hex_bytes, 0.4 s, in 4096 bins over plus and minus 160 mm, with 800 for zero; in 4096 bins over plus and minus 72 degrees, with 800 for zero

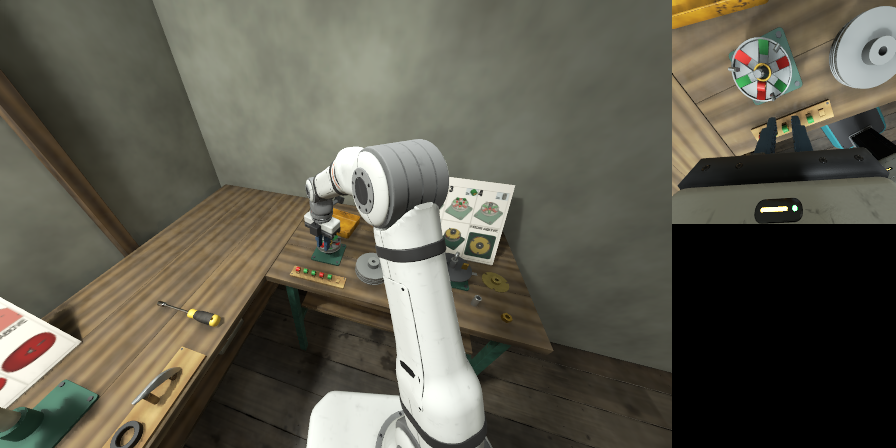R -44 546 553, 0 100 1, 82 0 -57, 21. Base. Camera 662, 0 63 77, 100 0 0

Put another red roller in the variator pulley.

5EB91A9907FF7FA680CF5800800800
